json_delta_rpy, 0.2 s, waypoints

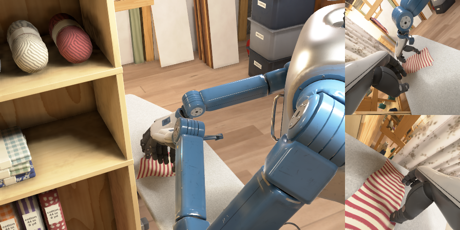R 685 -350 900, 8 -16 -98, 92 40 1, 120, tips 22 -4 176, 30 137 178, 5 137 178, -18 138 172, -39 136 151. L 565 -147 1030, 17 1 -99, -64 76 -10, 24, tips 21 -44 176, 30 -89 178, 5 -89 178, -17 -90 173, -39 -92 155. Camera 84 985 2028, 32 -78 -54, -93 -36 -5

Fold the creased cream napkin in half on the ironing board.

{"right": {"position": {"x": -0.2, "y": -0.6, "z": 0.1}, "rotation": {"roll": -0.2, "pitch": 0.4, "yaw": 0.0}, "thumb": {"thumb_x": -0.5, "thumb_y": 0.9, "thumb_z": -0.1}, "index": {"index_x": 0.6, "index_y": -1.7, "index_z": 0.6}, "middle": {"middle_x": 0.0, "middle_y": -0.2, "middle_z": -0.2}, "ring": {"ring_x": 0.0, "ring_y": 0.2, "ring_z": 0.0}, "little": {"little_x": -0.4, "little_y": 2.1, "little_z": -0.5}}, "left": {"position": {"x": 0.2, "y": -0.1, "z": -0.1}, "thumb": {"thumb_x": 0.3, "thumb_y": -0.5, "thumb_z": 0.3}}}
